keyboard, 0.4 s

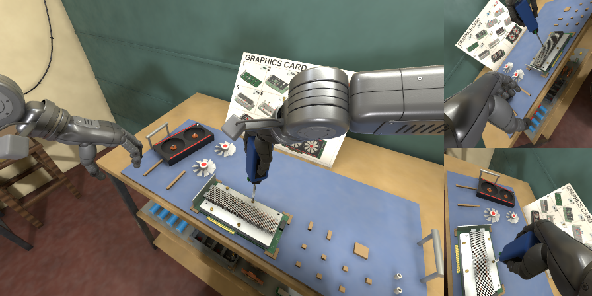R 71 329 315, -1 100 -1, -26 1 96, 36, tips 15 21 124, 21 71 125, 4 72 125, -12 68 121, -28 67 109. L -235 334 304, 0 100 0, -85 0 -53, 58, tips 15 -10 124, 21 -83 126, 4 -83 125, -12 -84 122, -27 -85 109. Base. Camera 517, -1 67 74, 100 2 0

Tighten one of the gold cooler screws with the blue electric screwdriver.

R> x15
